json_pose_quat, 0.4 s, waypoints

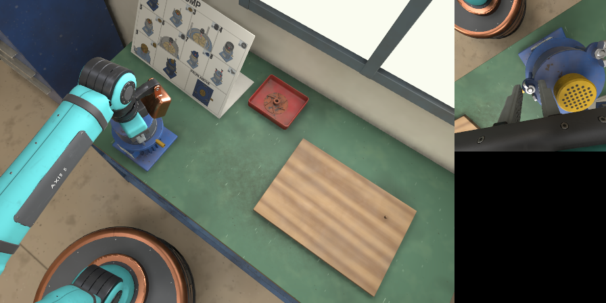R 493 -68 189, 0 0 -100, 61 79 0, 27. Camera 226 -367 922, 36 8 -93, 27 -96 2
{"arm": {"position": [0.493, -0.068, 0.189], "rotation": [0.000, -0.324, -0.946, 0.001], "gripper": 0.027}}

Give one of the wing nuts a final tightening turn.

{"arm": {"position": [0.492, -0.068, 0.189], "gripper": 0.000}}
